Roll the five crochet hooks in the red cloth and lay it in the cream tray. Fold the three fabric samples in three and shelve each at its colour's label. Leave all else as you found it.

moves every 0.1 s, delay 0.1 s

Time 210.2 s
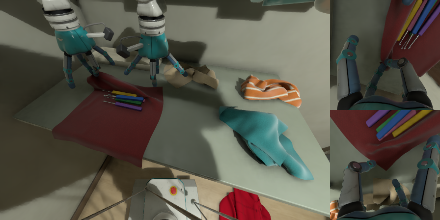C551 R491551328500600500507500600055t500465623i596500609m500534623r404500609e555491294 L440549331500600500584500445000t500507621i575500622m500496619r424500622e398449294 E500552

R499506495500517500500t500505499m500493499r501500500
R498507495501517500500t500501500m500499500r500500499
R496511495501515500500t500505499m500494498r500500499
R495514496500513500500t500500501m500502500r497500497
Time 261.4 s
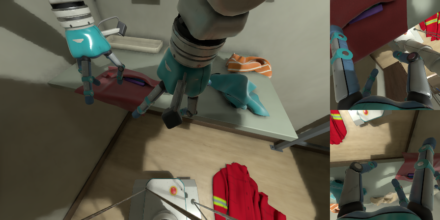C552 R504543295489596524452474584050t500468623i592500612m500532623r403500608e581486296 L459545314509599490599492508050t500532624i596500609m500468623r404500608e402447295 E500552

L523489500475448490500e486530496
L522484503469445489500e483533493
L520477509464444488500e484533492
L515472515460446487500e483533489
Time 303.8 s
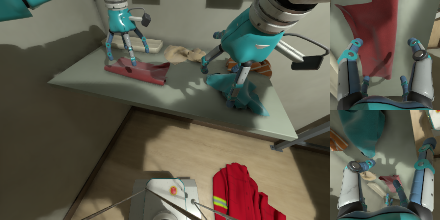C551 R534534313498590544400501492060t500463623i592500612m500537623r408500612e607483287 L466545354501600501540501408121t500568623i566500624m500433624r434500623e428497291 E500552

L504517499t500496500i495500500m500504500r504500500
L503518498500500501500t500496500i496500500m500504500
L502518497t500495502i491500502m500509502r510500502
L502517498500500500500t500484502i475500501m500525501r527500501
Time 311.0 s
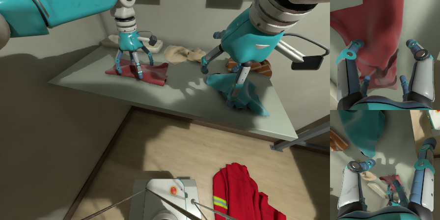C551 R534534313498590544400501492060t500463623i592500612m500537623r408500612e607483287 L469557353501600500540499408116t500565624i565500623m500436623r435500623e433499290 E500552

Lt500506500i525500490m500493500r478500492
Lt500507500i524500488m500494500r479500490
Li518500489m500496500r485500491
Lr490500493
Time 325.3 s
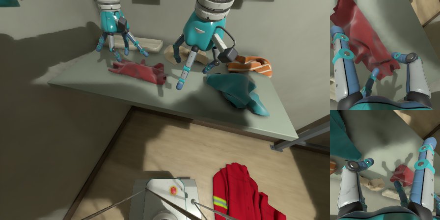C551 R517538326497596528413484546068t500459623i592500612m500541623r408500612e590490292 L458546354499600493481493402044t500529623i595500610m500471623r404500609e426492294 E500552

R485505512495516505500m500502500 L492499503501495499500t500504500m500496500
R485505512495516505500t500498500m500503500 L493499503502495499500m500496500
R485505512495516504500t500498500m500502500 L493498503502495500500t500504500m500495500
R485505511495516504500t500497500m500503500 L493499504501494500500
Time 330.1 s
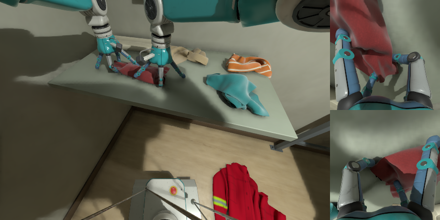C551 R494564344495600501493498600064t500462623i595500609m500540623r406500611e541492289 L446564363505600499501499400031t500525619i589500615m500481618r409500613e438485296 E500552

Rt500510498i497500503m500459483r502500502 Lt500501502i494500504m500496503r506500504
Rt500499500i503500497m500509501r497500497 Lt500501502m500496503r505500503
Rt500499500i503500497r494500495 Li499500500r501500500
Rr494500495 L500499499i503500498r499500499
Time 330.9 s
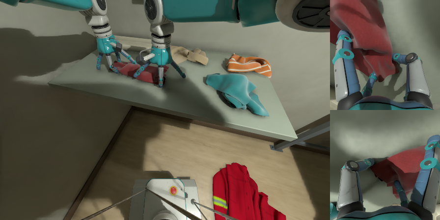C551 R494564344495600501493499600067t500460623i596500608m500540623r404500609e541492289 L446564363506600499501499400035t500526622i588500615m500477622r412500615e438485296 E500552

Rt500506499i499500501m500491499r501500501 Lt500503501i504500497m500495502r496500497
Rt500516497i496500504m500478495r505500504 Lt500508501i504500497m500489502r497500497
Rt500525493i495500504m500466488 Lt500512501i505500496m500486502r494500494
Rt500498501i501500499m500504501r499500499 Lt500511500m500485501
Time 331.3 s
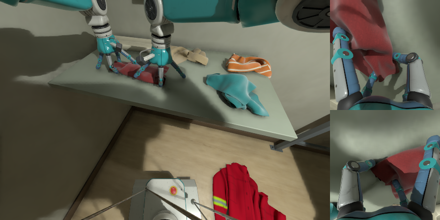C551 R494564344495600501493499600049t500467622i595500610m500529621r406500610e541492289 L446564364505600499501499400042t500529623i593500611m500474622r409500613e438485296 E500552

Lt500509500m500486501
Lt500504500m500486501r494500495
Rt500489502m500512502 Lt500501500m500488501r497500497
Rt500491501m500508501 Lt500499500m500490501r497500497
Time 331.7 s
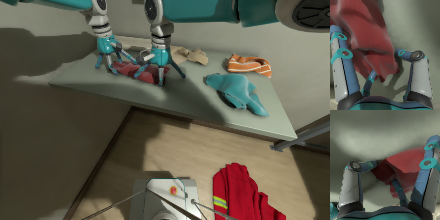C551 R494564344495600501493498600055t500466622i596500609m500534622r404500609e541492289 L446564364505600499501499400063t500539623i596500609m500463622r406500610e438485296 E500552

Rt500492501m500507501 Lm500492501
Rt500497501m500502501 Lt500496500m500499501
Rt500508499i498500502m500489498r501500501 Lt500496500m500503501
Rt500520495i496500504m500473491r504500504 Lm500504501
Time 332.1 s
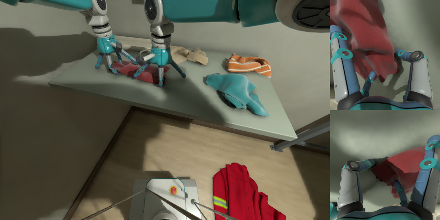C551 R494564344495600501493498600063t500461623i596500608m500538623r404500609e541492289 L446564364505600499501499400063t500537623i596500609m500460622r407500611e438485296 E500552

Rt500530488i495500504m500460481r505500504 Lt500498500m500504501r497500497
Rt500527489i495500504m500466483r505500504 Lm500500501
Rt500487505i503500498m500518507r497500497 Lt500492498i499500501m500510498r498500498
Rm500531513r495500496 Lt500484495i497500503m500523494r501500500
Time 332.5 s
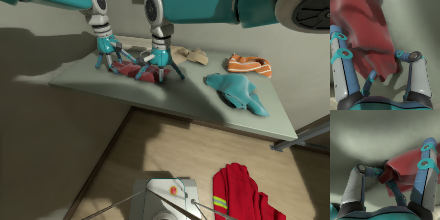C551 R494564344495600501493499600001t500489613i591500613m500503609r409500613e541492289 L446564364505600500501499400059t500534623i596500609m500462623r407500611e438484296 E500552

Rt500475509m500535513 Lt500477491i494500505m500533487r503500502
Rt500487503m500517504 Lt500487496i493500505m500520494r506500505
Rt500481502m500497500 Lt500498501i494500504m500502501r506500504
Rt500488501i497500503m500475491r502500502 Lt500505505i495500504m500491507r503500502
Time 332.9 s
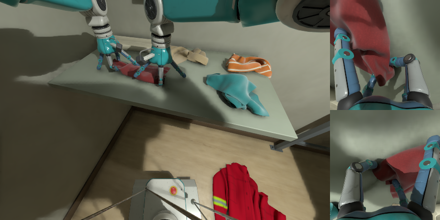C551 R494564344495600501493498600053t500468623i596500609m500534623r404500608e541492289 L446564363505600499501499400012t500515617i590500614m500489614r413500616e438485296 E500552

Rt500508497i495500504m500456478r505500504 Li494500504m500490506r500500499
Rt500504500i501500500m500507501r500500499 Lt500502503m500494504r499500499
Rt500505500r499500499 Lt500498501i499500500m500499502
Lt500495500i502500498m500504500r498500499
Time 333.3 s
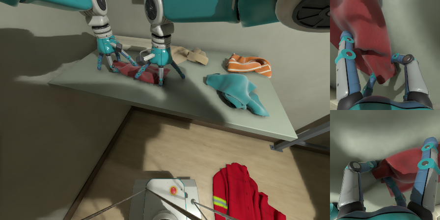C551 R494564344495600501493499600030t500467622i593500611m500511616r407500611e541492289 L446564363505600499501499400026t500519622i584500618m500480621r415500617e438485296 E500552

Rt500503501m500512504 Lt500497500i504500497m500503500r498500498
Rt500504501m500504501 Lt500504501i506500496m500497501r495500496
Lt500512501i508500495m500489501r492500493
Rt500504500 Lt500514501i508500494m500487502r492500494
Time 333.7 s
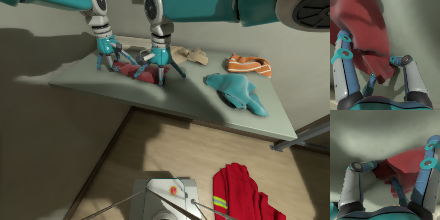C551 R494564344495600501493499600049t500468623i596500608m500531623r404500609e541492289 L446564363505600499501499400023t500518622i589500614m500481621r412500615e438485296 E500552

R500502500501501500500m500501501 Lt500514501i506500495m500487502r493500495
Lt500510501m500489502
Lm500490502
Lt500500501m500491502
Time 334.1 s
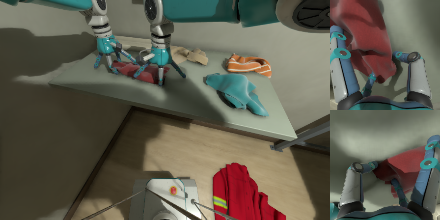C551 R494564344495600501494499600048t500469623i596500608m500531623r404500609e541492289 L446564364505600499501499400047t500533623i595500609m500472622r403500608e438485297 E500552

Rt500505499m500496499 Lt500495500m500500501
Rt500512496i497500503m500484495r503500502 Lm500502501
Rt500521491i495500504m500472487r505500504 Lt500496499m500504500
Rt500521490m500471485r505500504 Lt500487495i497500503m500518494r502500502
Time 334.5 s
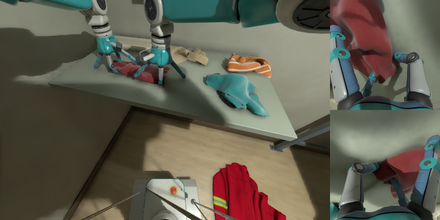C551 R494564344495600501494498600034t500476622i596500609m500523621r406500610e541492289 L446564364505600499501499400045t500530623i596500609m500471623r403500608e438484296 E500552

Rt500510497i495500504m500487495r505500504 Lt500478490i495500504m500529486r505500504
Rt500500503i495500504m500501504r505500504 Lt500478489i495500504m500530484r507500505
Rt500495505i495500504m500508507r506500504 Lt500508504i502500498m500489505r499500499
Rt500497504i494500504m500507506r506500504 Lt500517508m500477511
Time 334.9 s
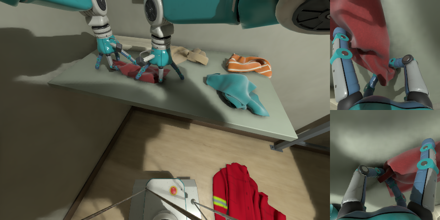C551 R494564344495600501494498600005t500489618i589500614m500507616r411500614e541493288 L446564363505600499501499400002t500510615i591500612m500495612r409500613e438485296 E500552

Rt500498502i497500502m500506504r503500502 Lt500516509m500476512
Rt500497501i503500498m500507503r496500498 Lt500505503m500491504
Rt500493501i509500493m500510503r490500493 Lt500500501m500496502r499500499
Rt500491502i509500493m500511503r490500492 Lt500499499
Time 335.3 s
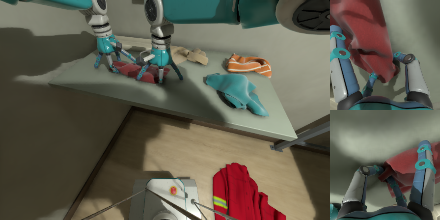C551 R494564344495600502494498600015t500486621i588500615m500514620r412500616e541493289 L446564364505600499501499400035t500524624i596500609m500476623r404500609e438484297 E500552

Rt500491502i507500494m500510503 Lt500507498i499500501m500525498r501500501
Rt500491503m500510503 Lt500498495i495500504m500547486r505500504
Rt500492503m500509503r498500498 Lt500499496m500543487
Rt500492503m500509503r498500498 Lt500499499i495500504m500526491r505500504
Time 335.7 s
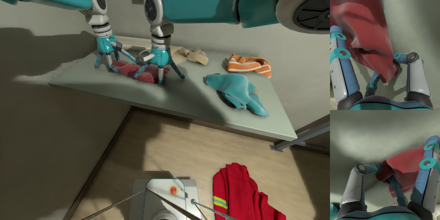C551 R494564344495600502494498600029t500479622i595500609m500521622r407500612e541492289 L446564364505600499501499400011t500525621i594500610m500501622r406500611e438484296 E500552

Rr498500498 Lt500502501i495500504m500506498r505500504
Rt500499502m500501502r496500496 Lt500501501i495500503m500501500r505500503
Rt500510496i498500502m500486494r497500497 Lt500498501i499500501m500493504r502500501
Rt500521489i496500504m500470483r499500499 Lt500494501i504500497m500479506r496500497
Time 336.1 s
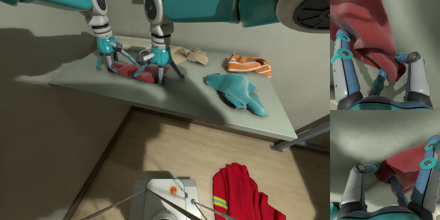C551 R494564344495600502494498600034t500476623i596500609m500524623r408500612e541492289 L446564363505600499501499400004t500529622i588500615m500511619r412500615e438485296 E500552

Rt500529481i495500504m500461471r502500501 Lt500492501i507500495m500471504r492500494
Rt500520488i495500504m500473481r504500503 Lt500492501i507500495m500472503
Rt500510496i495500504m500487494r504500503 Lt500493501m500473500r495500496
Rt500506498i495500504m500492497 Lt500495500m500479499
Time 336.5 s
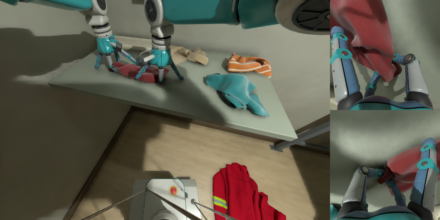C551 R494565344495600501494498600001t500491617i591500613m500505614r413500616e541493289 L446564363506600498501498400020t500522623i595500610m500489622r406500610e438484296 E500552

Rt500504499i494500504m500495499r501500501 Lt500496500m500484499
Rt500505498m500496500 Lt500494500m500498501
Rt500504499i500500499m500500502 Lt500497500m500507502
Rt500498502i507500495m500506505r496500497
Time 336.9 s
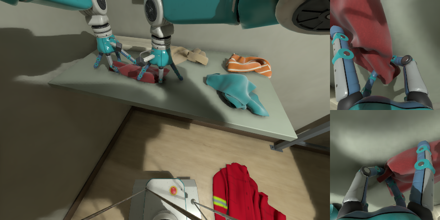C551 R494564344495600502494498600002t500490620i585500617m500505617r415500617e541493289 L446564363505600498501498400031t500518624i595500610m500473622r404500608e438484297 E500552

Rt500494503i511500492m500511506r491500493 Lt500497499m500503500
Rm500511505 Lt500485493i499500500m500514493r502500501
Rt500492503i506500495m500511504r492500493 Lt500475486i497500502m500526483r504500504
Rt500497502m500506503 Lt500473482i495500504m500532477r505500504
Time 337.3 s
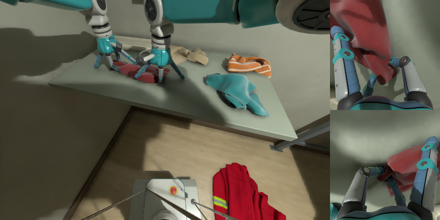C551 R494564344495600502494498600011t500488621i595500610m500512621r408500612e541492289 L446564363505600499501499400012t500509621i594500611m500484620r405500610e438484296 E500552

Rt500506498i500500499m500492497r499500499 Lt500481486i495500504m500525481r505500504
Rt500517491i497500503m500477486r504500503 Li496500503m500524482r505500504
Rt500525483i494500505m500467473r505500504 Lm500524483r505500504
R500499499t500519486i494500505m500473478r505500504 Lt500480485m500525482r506500504
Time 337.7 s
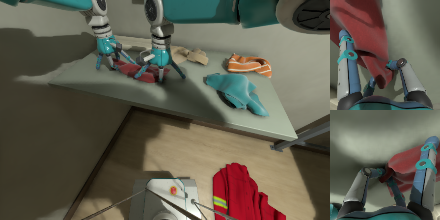C551 R494564344495600501494498600001t500492620i594500611m500507619r407500611e541493289 L446564363506600499501499400002t500504619i587500616m500489617r410500614e438485296 E500552

Rt500519486i494500505r505500504 Lt500481486i498500501m500523484r506500504
Rt500520485i495500504m500472476r506500504 Lt500486491m500516491r506500504
Ri496500503m500472475 Lt500492495i498500501m500508496r506500503
Rt500520484i497500502r506500504 Lt500491495i496500502m500509496r505500503
